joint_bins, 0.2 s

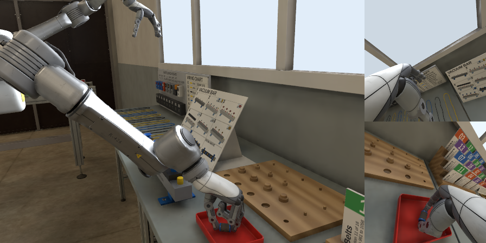R joints 13 90 -59 82 39 -26 90, 473 -794 5, 0 0 -100, 68 -73 0, 14, tips 15 30 134, 16 71 135, 7 48 67, -11 46 60. L joints 111 37 -67 69 -102 90 -124, 674 -30 506, 0 0 -100, -100 0 0, 104, tips 9 10 133, 25 -112 135, 6 -113 135, -11 -113 131. Torso joints 755. Camera 85 -1242 415, 51 82 -24, 84 -54 -5

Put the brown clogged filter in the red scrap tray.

128 128 128 128 128 128 128 40 127 125 128 128 131 128 128 128 128 128 128 128 128 128 128 128 128 128 128 255 128 128 128 128 128 128 128 128 128 128 128 128 128
